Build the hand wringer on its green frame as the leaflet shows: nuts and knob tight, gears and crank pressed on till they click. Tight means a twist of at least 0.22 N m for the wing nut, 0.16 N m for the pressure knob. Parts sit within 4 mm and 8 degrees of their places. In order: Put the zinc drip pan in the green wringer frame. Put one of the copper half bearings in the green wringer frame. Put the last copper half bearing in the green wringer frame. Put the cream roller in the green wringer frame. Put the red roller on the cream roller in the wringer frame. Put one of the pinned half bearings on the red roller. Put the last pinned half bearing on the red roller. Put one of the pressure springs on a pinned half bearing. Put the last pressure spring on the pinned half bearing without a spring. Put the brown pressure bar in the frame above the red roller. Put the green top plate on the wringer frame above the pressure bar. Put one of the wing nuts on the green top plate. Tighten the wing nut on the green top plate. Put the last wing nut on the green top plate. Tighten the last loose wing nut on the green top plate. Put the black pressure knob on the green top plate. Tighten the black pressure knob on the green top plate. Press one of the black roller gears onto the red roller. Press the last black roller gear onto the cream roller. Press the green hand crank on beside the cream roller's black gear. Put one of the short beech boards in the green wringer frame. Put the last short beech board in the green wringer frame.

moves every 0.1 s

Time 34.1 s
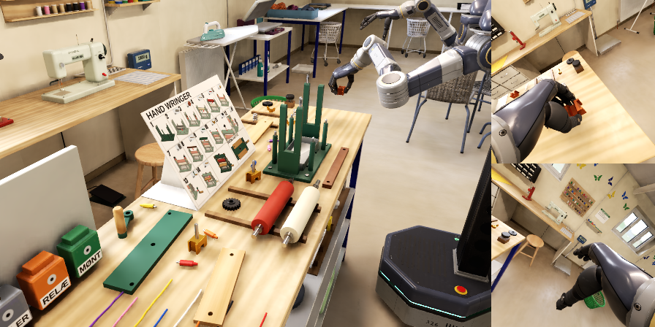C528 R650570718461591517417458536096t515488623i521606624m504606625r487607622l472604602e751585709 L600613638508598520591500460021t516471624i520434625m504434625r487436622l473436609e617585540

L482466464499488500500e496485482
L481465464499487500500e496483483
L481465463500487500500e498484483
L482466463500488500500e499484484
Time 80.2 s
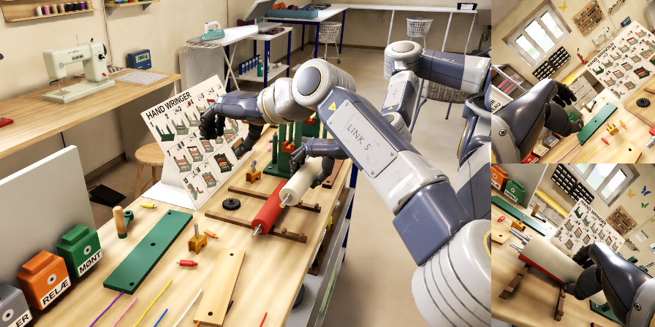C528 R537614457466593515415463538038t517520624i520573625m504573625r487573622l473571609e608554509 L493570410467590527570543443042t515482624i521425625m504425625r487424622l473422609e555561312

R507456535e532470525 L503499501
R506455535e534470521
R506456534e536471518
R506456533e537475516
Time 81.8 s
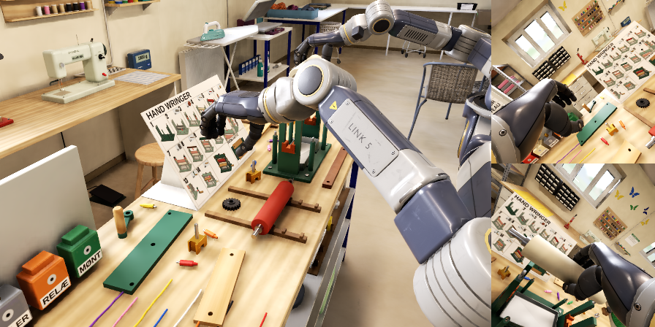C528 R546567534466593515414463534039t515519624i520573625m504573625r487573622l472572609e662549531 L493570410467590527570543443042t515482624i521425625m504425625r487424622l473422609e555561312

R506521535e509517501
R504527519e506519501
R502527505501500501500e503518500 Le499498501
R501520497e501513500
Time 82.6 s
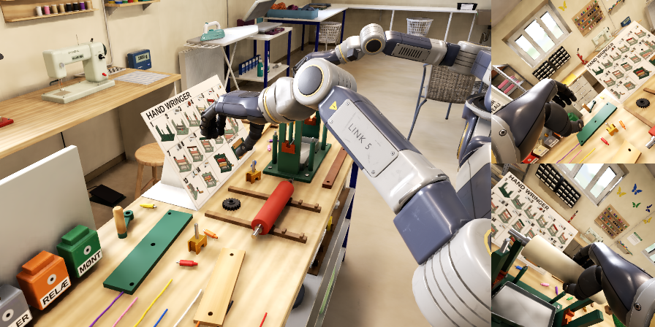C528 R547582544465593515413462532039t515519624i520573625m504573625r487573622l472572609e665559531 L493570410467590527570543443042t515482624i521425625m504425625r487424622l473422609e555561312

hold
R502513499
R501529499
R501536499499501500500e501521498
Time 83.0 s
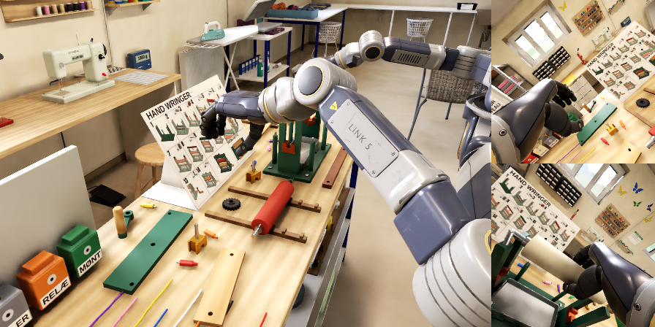C528 R547589544465593515413462532039t515519624i520573625m504573625r487573622l472572609e666563531 L493570410467590527570543443042t515482624i521425625m504425625r487424622l473422609e555561312

R501535499e500521497
R502535498e500522496
R502534498e500521496
R502533499500501500500e499522495
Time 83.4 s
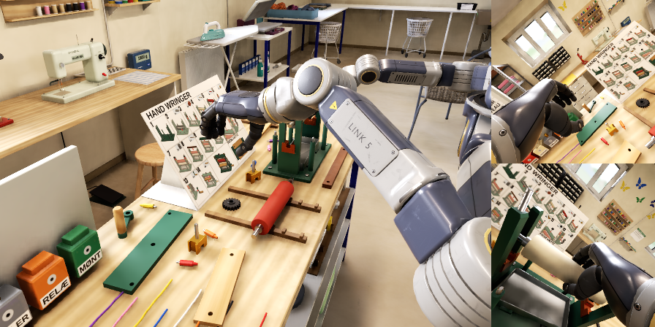C528 R547606544465593515413462533039t515519624i520573625m504573625r487573622l472572609e666573529 L493570410467590527570543443042t515482624i521425625m504425625r487424622l473422609e555561312

R502531499e499520495
R502518498e498511497
R501504498e499503499
Re498499500
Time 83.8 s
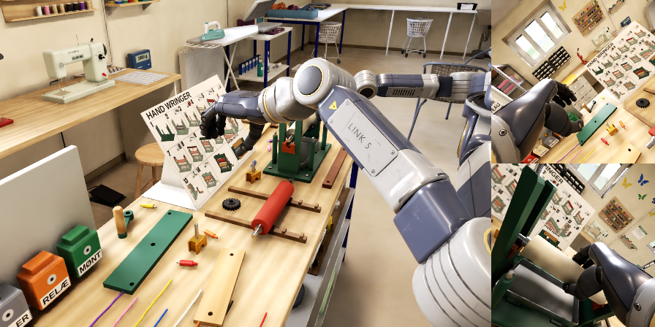C528 R547616544466593515414463534039t515519624i520573625m504573625r487573622l472572609e666579528 L493570410467590527570543443042t515482624i521425625m504425625r487424622l473422609e555561312

hold
hold
hold
R502500499
R502503499
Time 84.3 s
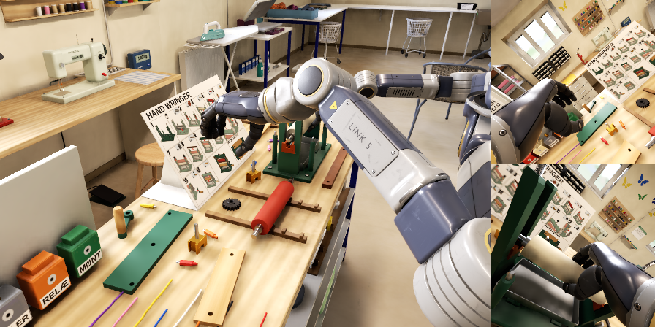C528 R547616544466593515414463534039t515519624i520573625m504573625r487573622l472572609e666580527 L493570410467590527570543443042t515482624i521425625m504425625r487424622l473422609e555561312

R502505499
R501504499
R501504499
R502504499
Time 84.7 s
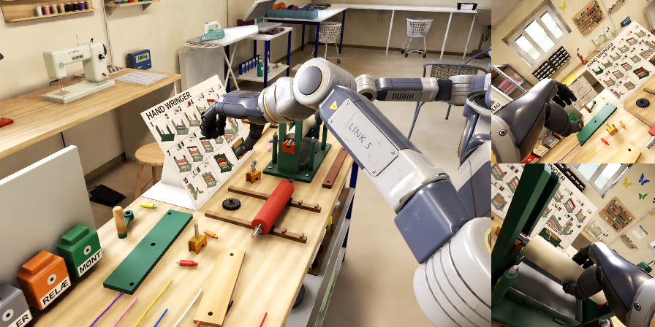C528 R547619544466593515414463534039t515519624i520573625m504573625r487573622l472572609e666582527 L493570410467590527570543443042t515482624i521425625m504425625r487424622l473422609e555561312

R502502499
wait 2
Ri501478494m499490497
hold
R501496498
hold
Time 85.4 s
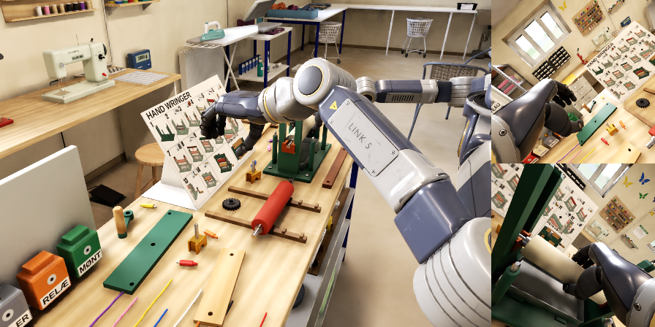C528 R547621544466593515414463534039t515519624i522573625m503573625r487573622l472572609e666583526 L493570410467590527570543443042t515482624i521425625m504425625r487424622l473422609e555561312

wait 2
R502498499t499523495i500489498m500495499r500497499l500499500
Rt501500500i500499500m500499500r500499500l500500501
Rt500499500i500502500m500502500r500502500l500502500
Rt500498500i500503500m500503500r500503500l500503500
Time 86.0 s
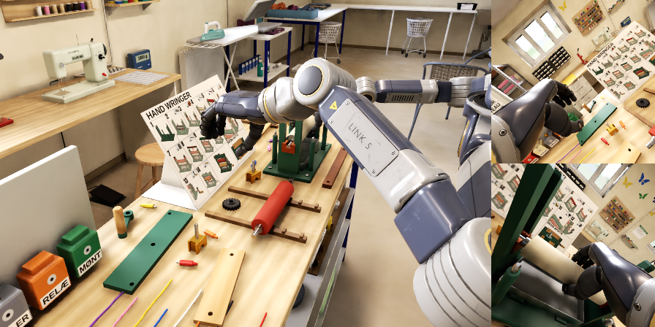C528 R547620544465593515414462534043t515516625i522574625m503574625r487574622l472572610e666583526 L493570410467590527570543443042t515482624i521425625m504425625r487424622l473422609e555561312

Rt500498500i500504500m500504500r500504500l500504499
Rt500493499i500508500m500507500r500507500l500509500
Rt500489499i500512500m500511500r500510500l500513500
Rt500493500i499508500m501507500
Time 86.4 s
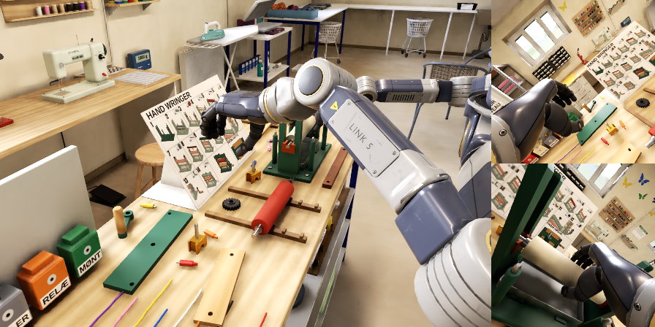C528 R547620543465593515414462534058t515510624i522583626m503582625r487582622l472583610e666583526 L493570410466590527570543443042t515482624i521425625m504425625r487424622l473422609e555561312

Rt500498500i499502500
R501500499
hold
hold
R501491500
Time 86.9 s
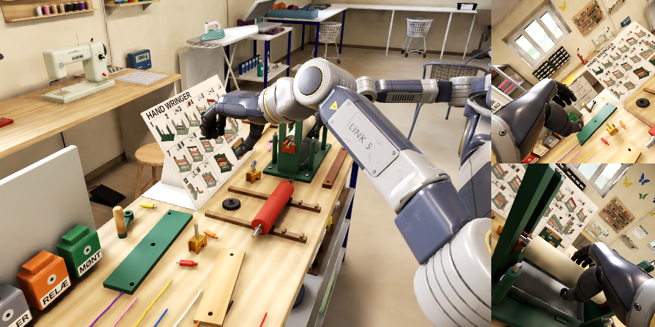C528 R547620543466593515414463534063t515508624i521586626m504586625r487586622l472588610e666583526 L493570410467590527570543443042t515482624i521425625m504425625r487424622l473422609e555561312

R501477500e499483506
R502466499
R502463498
R508462494499500499500
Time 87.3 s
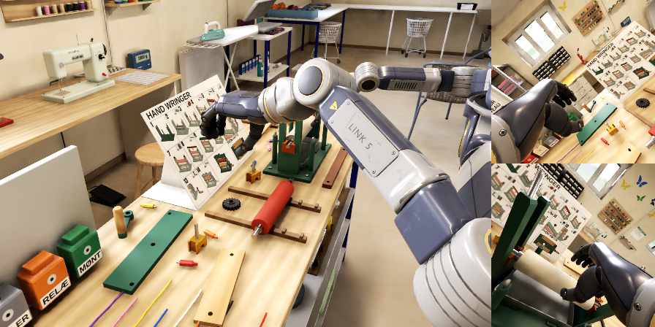C528 R547607543466593515414462534063t515508624i521586626m504586625r487586622l472588610e666575529 L493570410467590527570543443042t515482624i521425625m504425625r487424622l473422609e555561312

R518462486499500498500e511475504
R525462478499500497500e516474503
R528463472498500496500e517472502
R524468466497500495500
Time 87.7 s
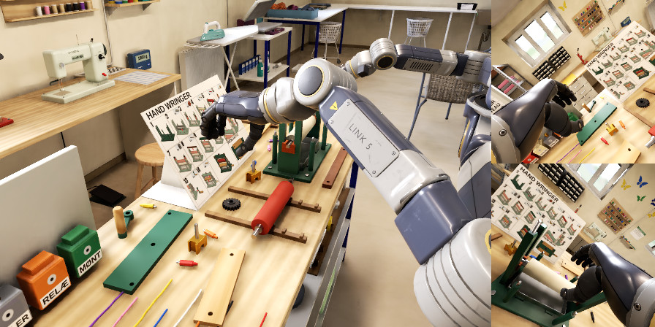C528 R557591534469594513412467535063t515508624i521586626m504586625r487586622l472588610e673563530 L493570410466590527570543443042t515482624i521425625m504425625r487424622l473422609e555561312

R514474458497501495500
R502482451497501494500
R492490448497500494500e467478503
R486496447497500494500e458479501
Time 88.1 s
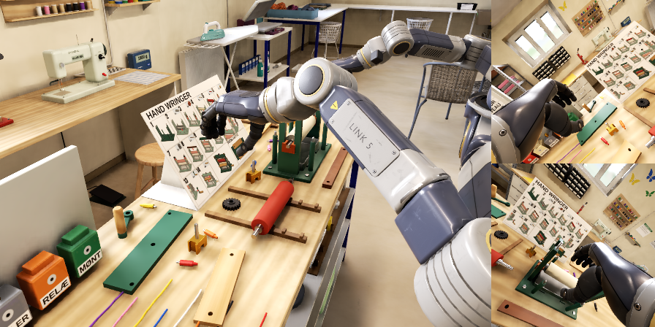C528 R559583514477597509410476537063t515508624i521586626m504586625r487586622l472588610e666554531 L493570410466590527570543443042t515482624i521425625m504425625r487424622l473422609e555561312

R484498448498501494500e450481497
R483501449498501494500e447485493
R481505450497500495500e447487488
R478512453497500495500
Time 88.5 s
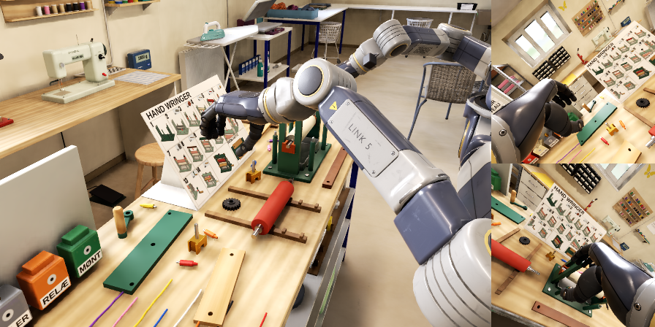C528 R551584491486599506409485538063t515508624i521586626m504586625r487586622l472588610e643546528 L493570410467590527570543443042t515482624i521425625m504425625r487424622l473422609e555561312

R475519458498500495500
R473527464498500496500
R472532470498501497500e459511479
R472535474498501497500
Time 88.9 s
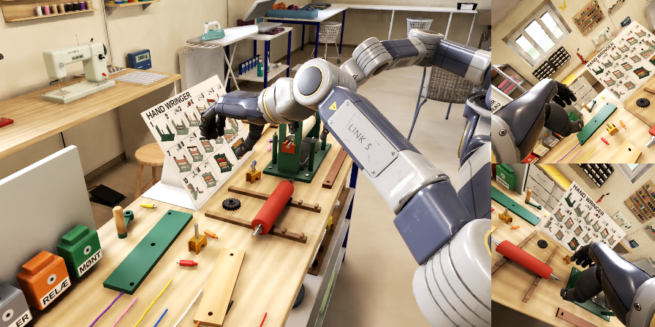C528 R539596474494600503408493540063t515508624i521586626m504586625r487586622l472588610e622549519 L493570410467590527570543443042t515482624i521425625m504425625r487424622l473422609e555561312

R471536475499500498500
R471537476499500498500
R471537476498500498500e471518473
R476531480499500498500
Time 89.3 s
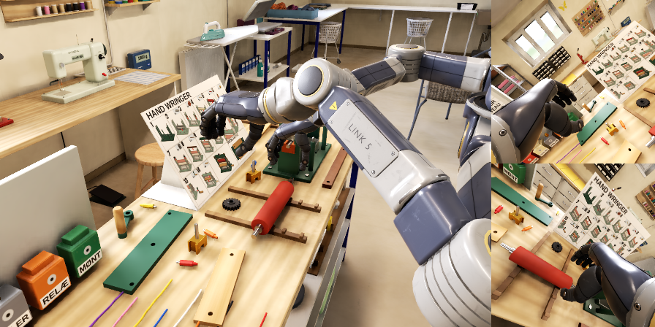C528 R525612463499600501408498540063t515508624i521586626m504586625r487586622l472588610e607558508 L493570410466590527570543443042t515482624i521425625m504425625r487424622l473422609e555561312

R485519487
R493510494499500500500
R497507497
R498505498
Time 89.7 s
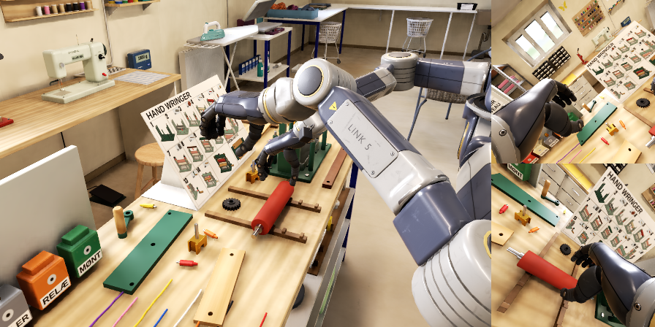C528 R520619459500600500408500540063t515508624i521586626m504586625r487586622l472588610e603561502 L493570410467590527570543443042t515482624i521425625m504425625r487424622l473422609e555561312

R498504497
R499503498
R500503499
R501502500
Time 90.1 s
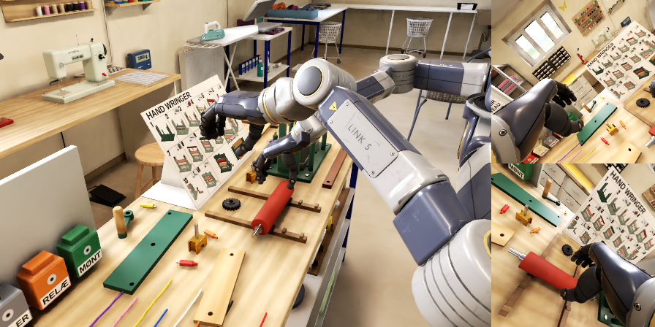C528 R519621458500600500408500540063t515508624i521586626m504586625r487586622l472588610e602562501 L493570410467590527570543443042t515482624i521425625m504425625r487424622l473422609e555561312

hold
hold
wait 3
R502500501
hold
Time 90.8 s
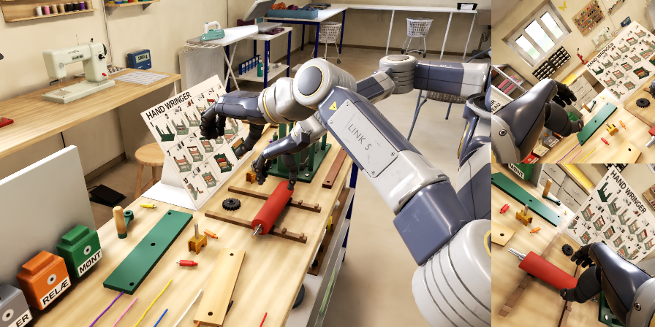C528 R519621458500600500408500540063t515508624i521586626m504586625r487586622l472588610e602563501 L493570410467590527570543443042t515482624i521425625m504425625r487424622l473422609e555561312

hold
hold
R501512500t500502500i500499500m500499500r500499500l500499500
R501525501e498510496
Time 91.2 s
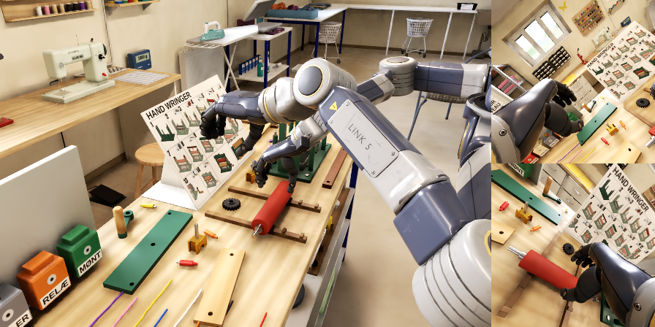C528 R519625458500600500408500540061t515509624i521585626m504585625r487586622l473587610e602564501 L493570410467590527570543443042t515482624i521425625m504425625r487424622l473422609e555561312

R502526501500501500500t500501500
R502521501
R501520500500500500500
R501519500
